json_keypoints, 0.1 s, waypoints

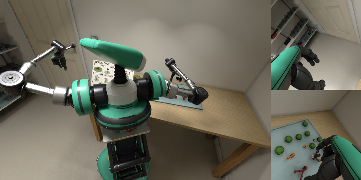R 286 -541 181, 1 0 -100, -9 -100 -1, 52, tips 15 1 125, 15 91 125, 6 43 75, -10 40 66, -22 39 60. L 475 368 331, 0 0 -100, -85 -53 0, 45, tips 15 -16 124, 24 -76 125, 6 -77 125, -10 -40 66, -21 -39 59. Base. Camera -513 91 835, 74 -23 -63, -28 -96 3
{"right": {"points": [284.6, -541.6, 301.3, 288.8, -505.3, 181.5, 282.4, -576.7, 181.1], "thumb": [15.4, 0.5, 124.7], "index": [15.4, 91.3, 125.4], "middle": [6.4, 43.2, 74.7], "ring": [-9.7, 40.4, 66.0], "little": [-21.6, 39.1, 60.1]}, "left": {"points": [475.0, 367.8, 451.1, 447.2, 351.0, 331.0, 502.6, 385.7, 331.1], "thumb": [15.3, -16.4, 124.1], "index": [23.8, -76.4, 125.0], "middle": [6.3, -77.0, 125.1], "ring": [-10.2, -40.3, 66.0], "little": [-21.2, -38.8, 59.3]}, "base": [0.0, 0.0, 0.000]}

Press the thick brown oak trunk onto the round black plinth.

{"right": {"points": [207.5, -591.7, 274.0, 219.3, -569.7, 153.9, 195.8, -614.5, 154.1], "thumb": [15.3, 15.9, 124.5], "index": [15.4, 75.8, 125.3], "middle": [6.4, 43.2, 74.6], "ring": [-9.6, 40.4, 66.2], "little": [-21.3, 39.1, 60.4]}, "left": {"points": [473.7, 369.1, 451.4, 446.7, 351.2, 331.3, 501.8, 386.7, 331.5], "thumb": [15.3, -15.9, 123.8], "index": [23.8, -76.1, 125.0], "ring": [-10.2, -40.3, 66.1], "little": [-20.9, -38.8, 59.3]}, "base": [-0.6, -0.2, 0.000]}
